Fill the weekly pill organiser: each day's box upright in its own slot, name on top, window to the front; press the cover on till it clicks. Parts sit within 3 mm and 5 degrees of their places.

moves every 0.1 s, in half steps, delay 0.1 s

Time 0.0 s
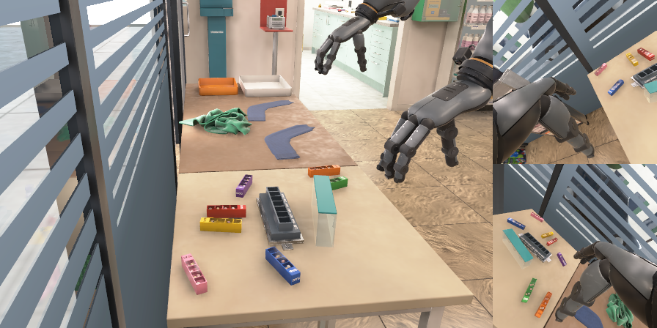C523 R568553532499600493404497473096t517487622i529606624m506607625r482607621e657448555 L571565400497600500597503526096t517513622i529394623m506393625r482393621e664543356

hold
Rm500498500
Rm500481499r501490501
Rm500456486r504458495
Ri500499500m500444464r505437468
Rm500457457r504447448
Rm500480468r501475453
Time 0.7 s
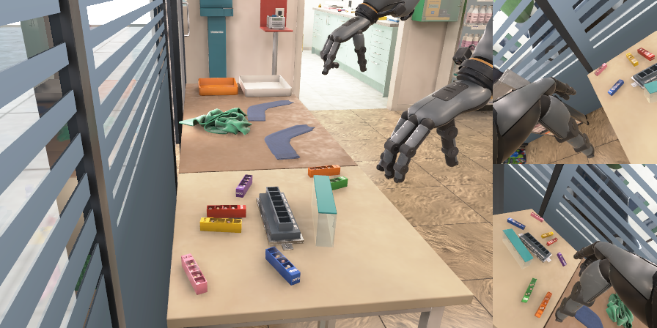C523 R568553532499600493404497473076t517487622i529605624m506554601r487552604e657448555 L571565400497600500597503526096t517513622i529394623m506393625r482393621e664543356

hold
Rm500499494
Rm500500495r500500497
B501500496
B503500486
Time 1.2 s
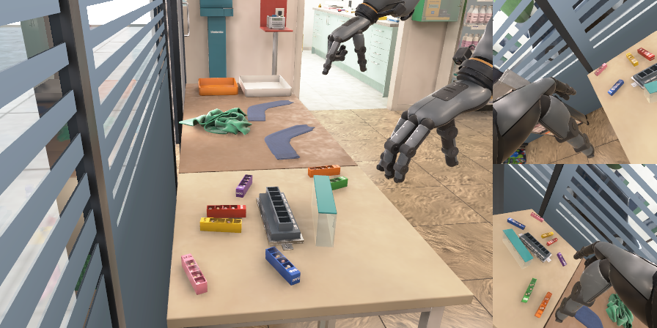C523 R568553532499600493404497473071t517487622i529605624m506544576r487540567e657448555 L571565400497600500597503526096t517513622i529394623m506393625r482393621e664543356

B505500471
R499502504 L497500503 B508500456
L497500507 B510499444
B512499436
R501500504 B513499430
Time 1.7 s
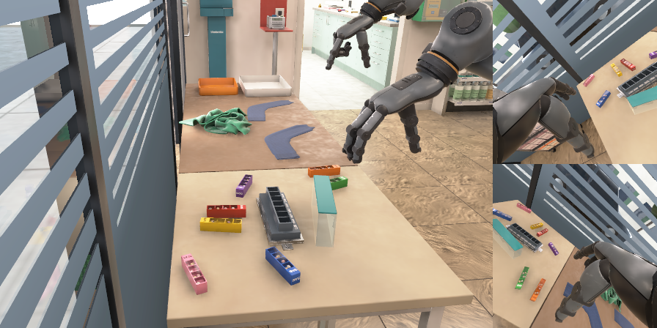C523 R577553554498600493401497490071t517487622i529605624m506544575r487540567e668448561 L557565424497600501600503509096t517513622i529394623m506393625r482393621e642543364

B514499427
B514499426
B514499427
B512499434
B511499442
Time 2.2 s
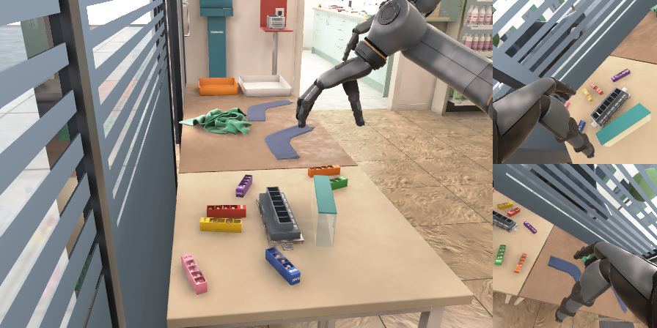C523 R596553582496600494401497515071t517487622i529605624m506544575r487540567e685448566 L545565461497600501599503485096t517513622i529394623m506393625r482393621e615543380

B509499452
R501498496 B507500465
B504500479
R499498494 L499500494 B502500494
R497498497 L499500494 B506500511
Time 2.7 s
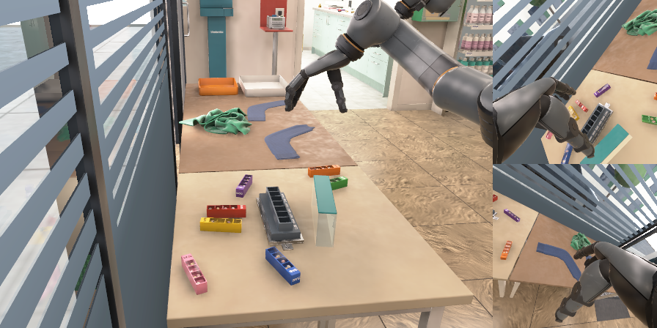C523 R610553596495600494404497528071t517487622i529605624m506544575r487540567e697448567 L543565483497600501596503471096t517513622i529394623m506393625r482393621e598543395

B515500529
R493502497 L495502497 B524501546
R485504497 L489506496 B530501559
B535502567
B535502567
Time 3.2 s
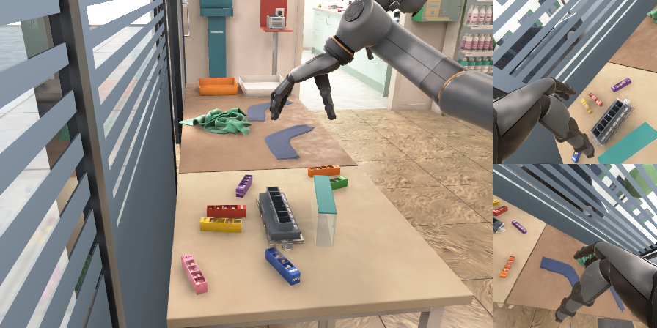C523 R575553583496600493401497512071t517487622i529605624m506544575r487540567e667448570 L529565459497600501599503487096t517513622i529394623m506393625r482393621e598543383

B532502561
B527501550
B519501534
R507498505 B509500516
R508498506 L506496507
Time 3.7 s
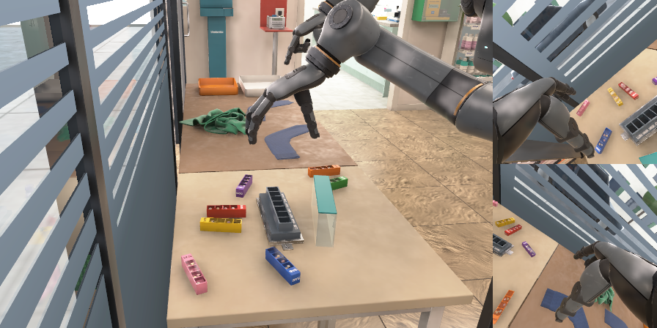C523 R545553564498600493400498496071t517487622i529605624m506544575r487540567e639448567 L519565435497600501600503504096t517513622i529394623m506393625r482393621e601543372

L508496506
R507498503
hold
hold
hold
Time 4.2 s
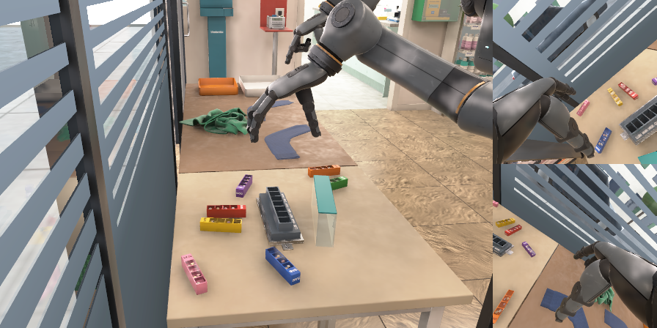C523 R547553566497600493400497496071t517487622i529605624m506544575r487540567e639448567 L520565437497600501600503503096t517513622i529394623m506393625r482393621e601543372

hold
hold
hold
R500506500e500506500 L500506500e500506500
R498520498e500520500 L498522498e500520500
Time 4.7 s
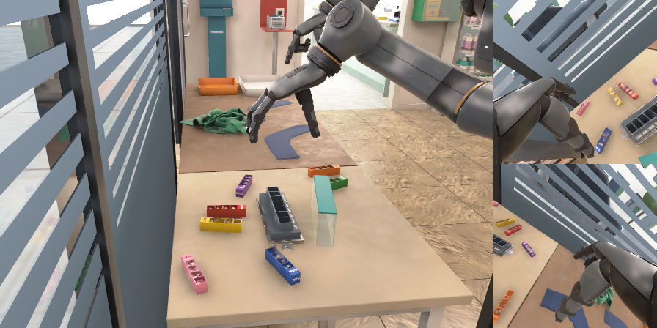C523 R547553566497600493400497496071t517487622i529605624m506544575r487540567e639448567 L520565437497600501600503503096t517513622i529394623m506393625r482393621e601543372

R500536498e500536502 L500538498e500536500
R500548500e500548508 L500548500e502544500
R500550502e500550510 L500550502e502544500
R500548502e499548506 L500546502e502544500
R500542500e500544502 L500542500e500544500
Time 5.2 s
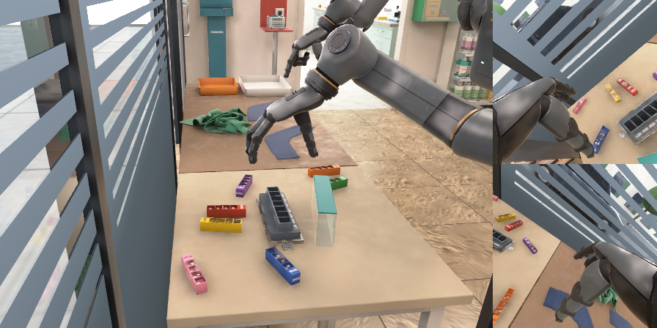C523 R547564565498600493400497496071t517487622i529605624m506544575r487540567e639458569 L520576437497600501600503503096t517513622i529394623m506393625r482393621e601552372

R500540498e500542500 L500542498e500542500
R500540498e500540500 L500540498e500540500
R502536500e501536496 L502536500e500540500
R502524500e500526484 L502524500e496534501
R500510500
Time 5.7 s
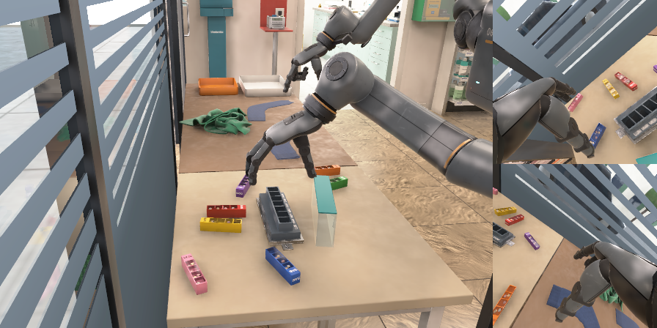C523 R547575565498600493400497496071t517487622i529605624m506544575r487540567e639469569 L520587436497600501600503503096t517513622i529394623m506393625r482393621e601563372

hold
hold
L500502502
hold
hold
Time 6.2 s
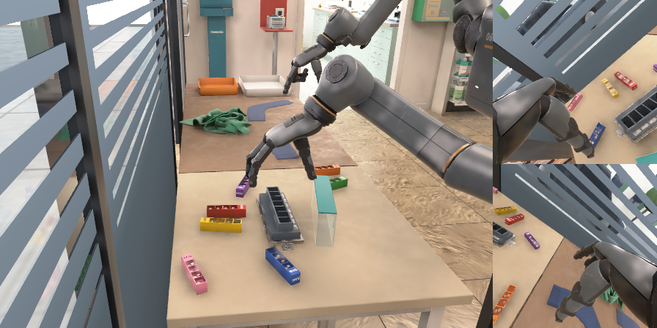C523 R547575565497600493400497496071t517487622i529605624m506544575r487540567e638470567 L520587436497600501600503503096t517513622i529394623m506393625r482393621e601565372

Lm500509501r500504501
Lm500534493r502523500
Li500501500m500555472r505557482
Lm500551457r505560457
Lm500529462r503540451
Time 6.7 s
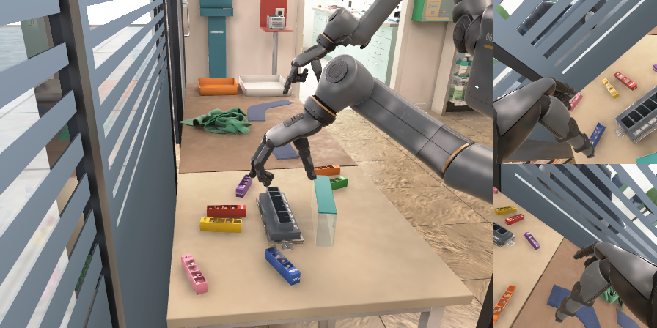C523 R547575565497600493400497496071t517487622i529605624m506544575r487540567e638470567 L520587436497600501600503503079t517513622i529395624m506439609r486435614e601565372

Lm500509479
Lm500503492r500502487
Lm500500495r500501494
R500500498 Lm500500496r500500495
R497500495500504500500 L500500498
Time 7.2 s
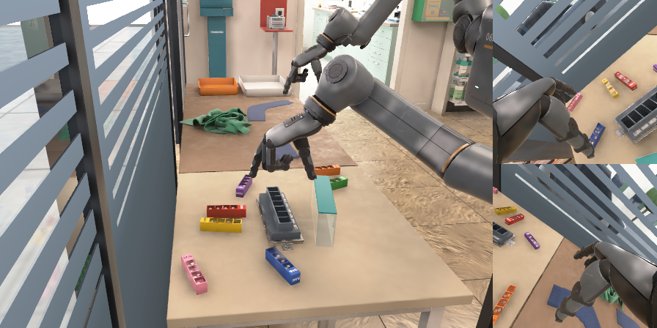C523 R547575565497600493400497496071t517487622i529605624m506544575r487540567e638470567 L520587437497600501600503503071t517513622i529395624m506456577r487461570e601565372

R489500486498508502500
R478502474497514503500 L501502494502502500500
R469504464495520505500e493532532 L500504492504502499500
R462504451495528505500e493558559 L500504490504502499500
R462502449495528505500e491576570 L500500490504504499500
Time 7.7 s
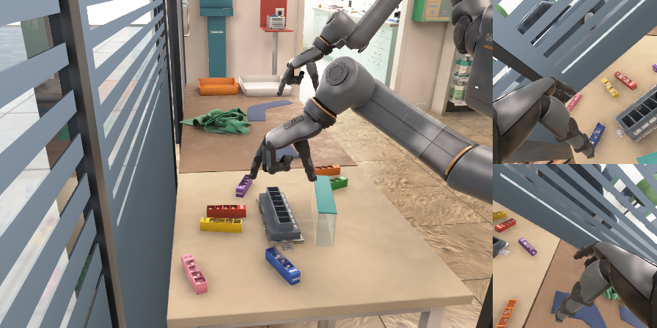C523 R541576558494599491401495509071t517487622i529605624m506544575r487540567e637474571 L520588435498600503600502502071t517513622i529395624m506456575r487460567e602565371

R479500470497518503500e499570560 L501498494
Re510558545
R500498500500500502500e514550536 L500500502
Re513546530
Re509540523
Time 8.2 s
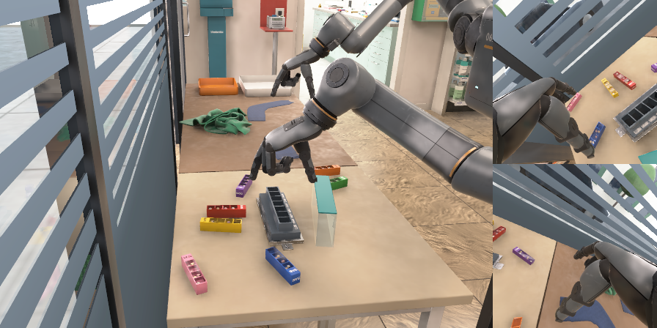C523 R537576553491599490402493520071t517487622i529605624m506544575r487540567e637491585 L520588434498600504600502501071t517513622i529395624m506456575r487460567e603565370

R498500498t500501500i500497501e507538521 L502500498t500499500i500503501
R488502484498508502500t500506502i499488502 L501502494502500500500t500494502i499512502
R476506467497520505500t500512502i498484502e475636543 L502502489504502499500t500488502i498516502
R467510454495528505500t500514501i499487500 L501504487506504499500t500486501i499513500
R460510441493530506500t500511500i499490500 L498504484508506500500t500489500i499510500
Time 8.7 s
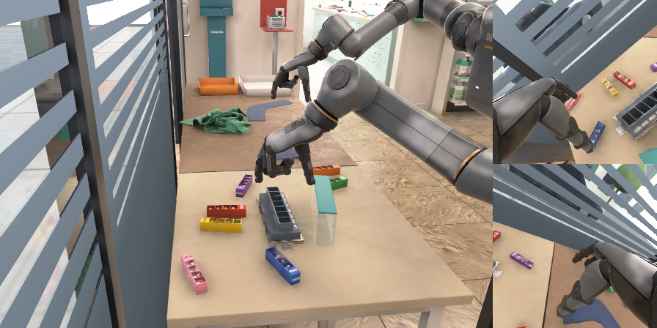C523 R533577548487599489405491529055t517496624i528592626m506544575r487540567e637511594 L520588433498600506600502500056t517504624i528408626m506456575r487460567e604566369

R459514438493532506500t500509499i499490499 L497508476510506500500t500491499i499510499
R458512434494534508500t500511500i499489500 L498508472512508497500t500489500i499511500
R460514433494534508500t500512500i500496500 L500506471512508497500t500488500i500504500
R462516433494534508500t500505500i500496500 L502506471512508499500t500495500i500504500
R463518435494534508500t500503500e421550442 L501508469512510499500t500497500
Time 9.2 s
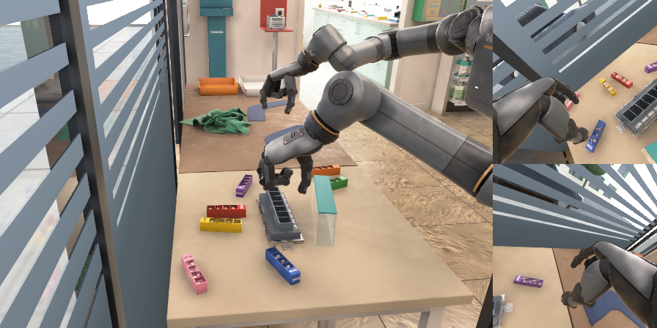C523 R521581530478597487419490558032t517512624i526579625m506544575r487540567e616544588 L520590427500599516600501493032t517488624i526421625m506456575r487460567e609566364

R463518437494534508500t500501500e425532439 L499508467514510499500t500499500
R463520437494534508500t500502500 L499510467516510498500t500498500
R467522436494534508500i500497500 L499510467516510496500i500503500
R469528437493534506500t499500500i500500501 L500508471514510497500t499500500i500501500
R467534436494534508500t500501500i500501500 L500506473512508499500t500499500i500499500
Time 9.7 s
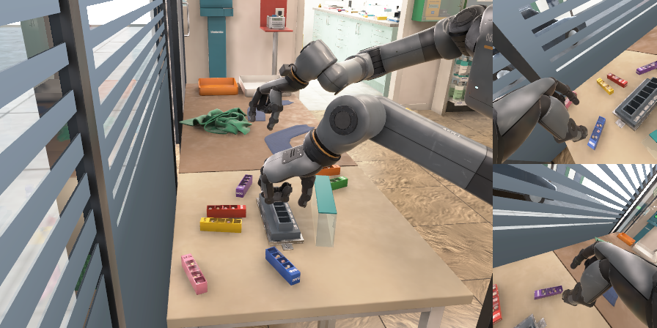C523 R511586513468594490442489581029t517514624i526576625m506544575r487540567e596555570 L520592418504596529599501484029t517486624i526424625m506456575r487460567e616566359

R468540433494532508500i500501500e454524416 L501504475510508500500
R471544435494530508500 L501504475510508498500i500499500
R471548437494530508500t500501500 L501504477510506498500t500499500
R474550438493528506500 L502504481508506498500
R476552440493528506500 L500504484506504501500
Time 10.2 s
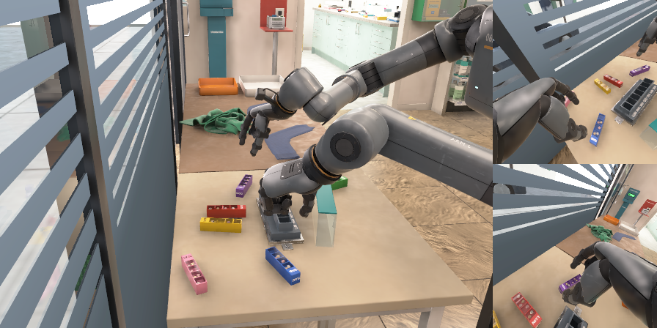C523 R501597495460592495470492595028t517515624i526577625m506544575r487540567e585562547 L520594412507593537597502477029t517485624i526423625m506456575r487460567e620565357

R479554443495528507500 L501502485506504499500
R480554447495526507500 L499502488506504499500
R484546456495520505500 L500500490504504499500
R489536468495516503500 L501502494504502499500
R493522479497512503500
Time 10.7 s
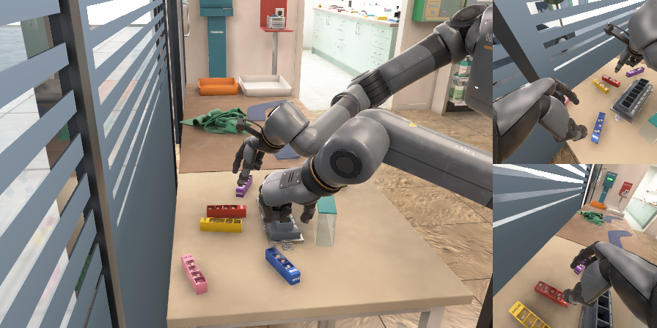C523 R496611482456590500492496600028t517515624i526577625m506544575r487540567e582565523 L520594409509591541596502473028t517485624i526423625m506456575r487460567e621565356

R497514488 L502500500
hold
hold
hold
R500500500
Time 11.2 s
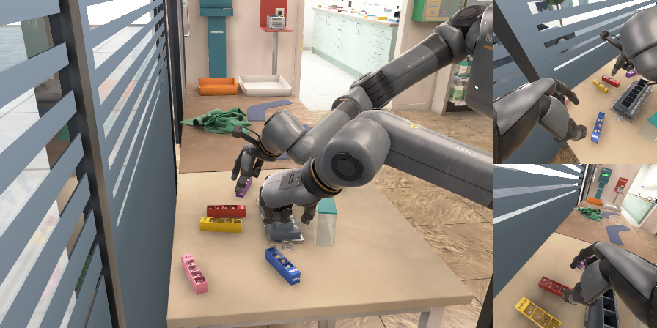C523 R495613479455589501496497600028t517515624i526577625m506544575r487540567e582564517 L520595409509590542596502473028t517485624i526423625m506456575r487460567e621565356

R500500500500502500500
R500500498
R498502498498504500500
R498506500496506501500
R498508500497508503500
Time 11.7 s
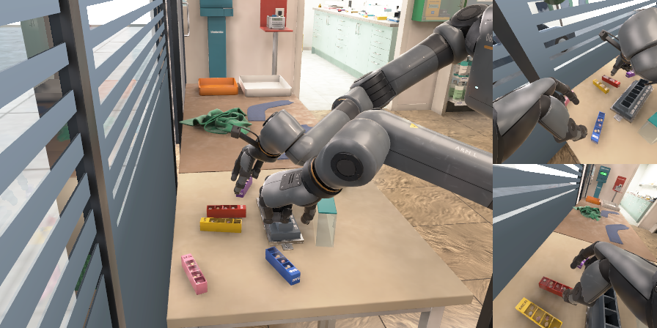C523 R494614479455589502499498600028t517515624i526577625m506544575r487540567e582564515 L520595409509590542596502474028t517485624i526423625m506456575r487460567e621565356

R496510501498510502500
R496510499498510500500
R496512499496510501500
R498512500497508503500
R498510502498508502500
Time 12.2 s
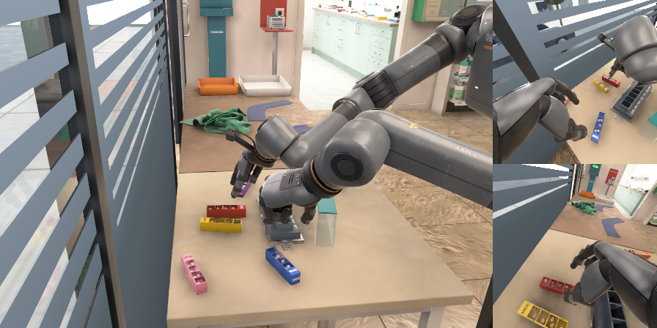C523 R493617479453588503508501600028t517515624i526577625m506544575r487540567e582563511 L520595409509590542596502474028t517485624i526423625m506456575r487460567e621565356

R498510502498506500500
R498510498498506500500
R498512500498506500500
R498512500498506500500
R498512500498506502500
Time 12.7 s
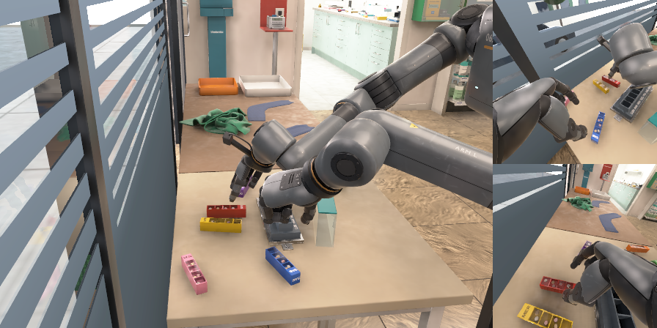C523 R492620480453588505514502599028t517515624i526577625m506544575r487540567e582563507 L520595409509590542596502474028t517485624i526423625m506456575r487460567e621565356

R500510500
R500510500500502500500
R500510502500504500500
R500510500
R500512500498502500500
